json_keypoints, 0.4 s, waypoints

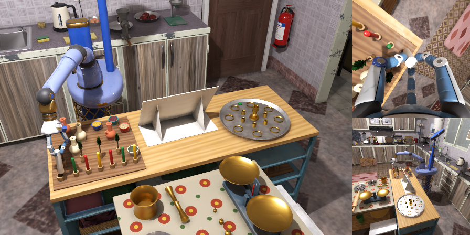R 719 -234 180, 38 -4 -93, 7 -100 7, 22, tips 0 -19 147, 16 9 146, -18 10 146. Base. Camera 1934 -110 1176, -76 28 -59, 34 94 0
{"arm": {"points": [673.9, -229.4, 290.7, 717.7, -212.6, 178.3, 720.8, -254.7, 181.1], "thumb": [0.0, -19.2, 146.6], "index": [15.5, 9.0, 146.4], "middle": [-17.8, 9.9, 146.0]}, "base": [0.0, 0.0, 0.000]}

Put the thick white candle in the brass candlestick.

{"arm": {"points": [704.8, -164.3, 348.4, 745.8, -152.7, 235.4, 750.0, -179.4, 237.4], "thumb": [0.0, -10.2, 142.6], "index": [5.5, 3.0, 141.4], "middle": [-7.8, 3.9, 142.0]}, "base": [0.0, -0.2, 0.000]}
